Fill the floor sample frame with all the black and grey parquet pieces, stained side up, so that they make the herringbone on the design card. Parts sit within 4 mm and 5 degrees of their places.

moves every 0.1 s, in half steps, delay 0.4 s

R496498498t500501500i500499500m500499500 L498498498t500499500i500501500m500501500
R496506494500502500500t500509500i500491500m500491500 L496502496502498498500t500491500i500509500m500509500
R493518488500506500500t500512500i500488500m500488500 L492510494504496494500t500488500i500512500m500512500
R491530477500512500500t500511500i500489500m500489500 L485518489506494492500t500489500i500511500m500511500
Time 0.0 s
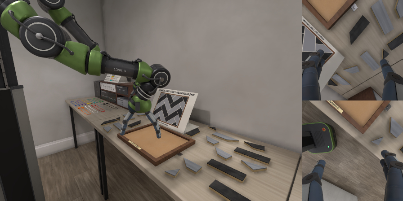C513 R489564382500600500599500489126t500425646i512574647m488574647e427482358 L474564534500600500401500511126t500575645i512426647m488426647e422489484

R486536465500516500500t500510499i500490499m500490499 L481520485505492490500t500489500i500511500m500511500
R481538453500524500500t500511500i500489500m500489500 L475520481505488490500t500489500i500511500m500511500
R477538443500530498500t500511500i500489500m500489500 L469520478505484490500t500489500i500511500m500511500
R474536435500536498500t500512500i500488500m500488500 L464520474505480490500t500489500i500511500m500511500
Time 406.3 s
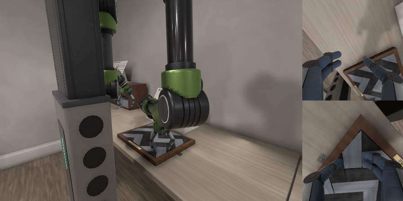C513 R513600416498600500400498508048t500468645i512533647m488533647e519526336 L452569509497600499600503508052t500535645i512466646m488466646e447526424

Rt500497500
Rt500497500
Rt500497500
R500498498
R500492498
R504480500
R510468499t500501500
R518468501m500501500
R524478499
R534486500t500501500
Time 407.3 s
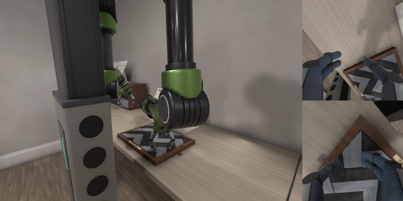C513 R513600416498600500400498508053t500463645i512533647m488533647e519526336 L452569509497600499600503508052t500535645i512466646m488466646e447527424

R548488503500498502500
R568482506500496502500
R587478509500496502500
R603472510500494500500
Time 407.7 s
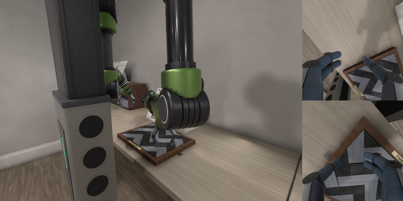C513 R516595416498600500400498508052t500464645i512533647m488533647e519526334 L452569509497600499600503508052t500535645i512466646m488466646e447526424

R613470511
R619466511502494498500
R621464509502494498500
R623460507500494496500
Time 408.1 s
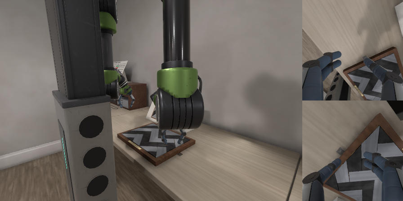C513 R529592417496600500400496506052t500465645i512533647m488534647e516526333 L452569509497600499600503508052t500535645i512466646m488466646e447526424

R623460507500494496500
R623460507500494498500
R623460509500494498500
R623460509500494498500
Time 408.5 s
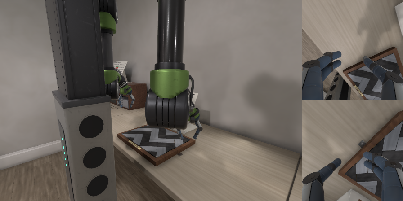C513 R550586419496600500400496502052t500465645i512533647m488534647e511526336 L452569509497600499600503508052t500535645i512466646m488466646e447526424

R623460509500494498500
R623460509500494498500
R621462509500494498500
R619466509
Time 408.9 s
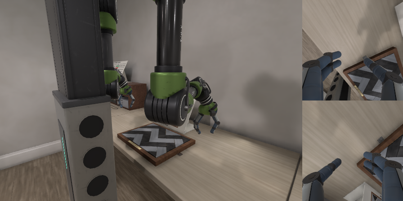C513 R571579421496600500400496499052t500465645i512533647m488534647e511527345 L452569509497600499600503508052t500535645i512466646m488466646e447526424

R615470507502494498500
R602474504
R588476503500496498500
R568482502500498498500
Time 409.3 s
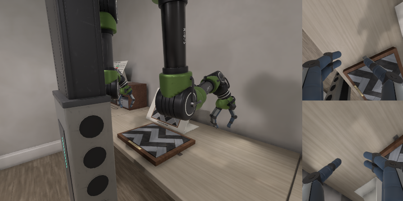C513 R593572423496600499400496495052t500465645i512533647m488534647e520527357 L452569509497600499600503508052t500535645i512466646m488466646e447526424

R548486503500498498500
R530492500
hold
hold
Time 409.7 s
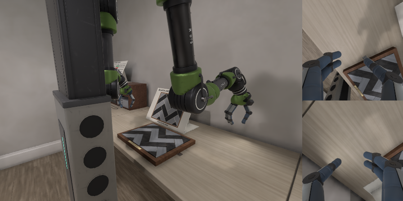C513 R612568424496600499400496492052t500465645i512533647m488534647e531525365 L452569509497600499600503508052t500535645i512466646m488466646e447526424

hold
hold
hold
hold
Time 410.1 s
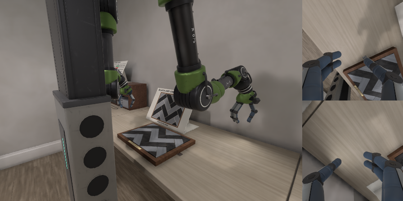C513 R617567424497600500400497492052t500465645i512533647m488534647e535524368 L452569509497600499600503508052t500535645i512466646m488466646e447526424

hold
hold
hold
hold
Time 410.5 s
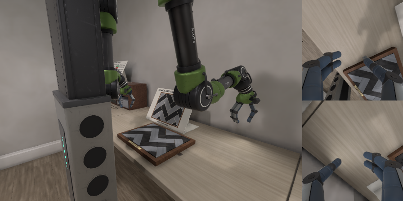C513 R617567424497600500400497492052t500465645i512533647m488534647e535524368 L452569509497600499600503508052t500535645i512466646m488466646e447526424

hold
hold
hold
hold
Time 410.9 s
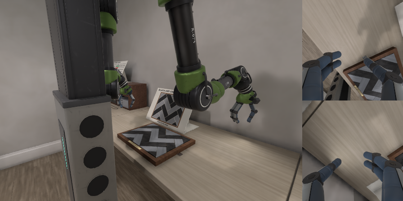C513 R617567424497600500400497492052t500465645i512533647m488534647e535524368 L452569509497600499600503508052t500535645i512466646m488466646e447526424

done
